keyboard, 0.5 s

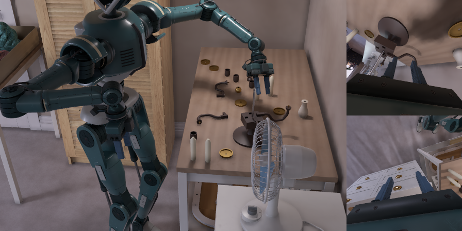R -190 868 1152, 8 100 -2, 22 1 98, 60. L 357 960 1655, 9 76 -65, 92 18 34, 36. Base. Camera 1940, -2 54 84, 100 3 0

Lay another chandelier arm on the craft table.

L> d55 f20 s24 k10 q4 l1
